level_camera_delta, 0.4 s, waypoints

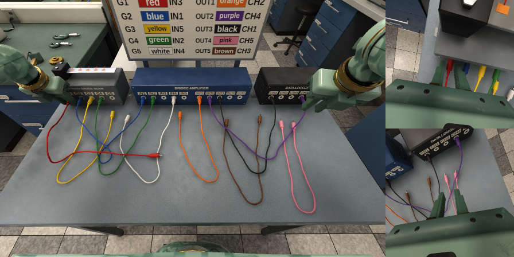R 320 318 311, 8 94 33, 97 0 -23, 23. L -454 423 441, 0 94 34, 100 0 1, 23. Base. Head 0 53. Camera 472, 0 80 60, 100 0 0

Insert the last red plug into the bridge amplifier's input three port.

R500500500 L502483493500502500500 B500500500 E501500
